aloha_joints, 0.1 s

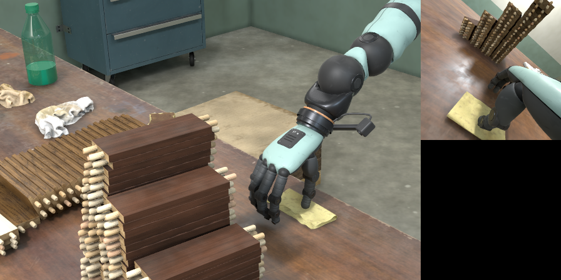R joints 7 -2 75 5 -31 2, 458 -59 20, 10 -2 -99, 97 -22 10, 63, tips 15 6 124, 24 84 125, 5 84 125, -14 84 122, -36 83 110. Torso joints 472. Base. Camera 1311 494 638, -69 -58 -43, -63 78 -4
[0.116, -0.028, 1.318, 0.085, -0.545, 0.038, 0.65, 0.015, 0.006, 0.124, 0.024, 0.084, 0.125, 0.005, 0.084, 0.125, -0.014, 0.084, 0.122, -0.036, 0.083, 0.110, 0.472, 0.000, 0.000, 0.000]

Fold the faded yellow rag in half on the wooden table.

[0.120, -0.019, 1.337, 0.084, -0.572, 0.034, 0.74, 0.015, 0.003, 0.124, 0.024, 0.088, 0.125, 0.005, 0.088, 0.125, -0.014, 0.088, 0.121, -0.036, 0.086, 0.110, 0.472, 0.000, 0.000, 0.000]
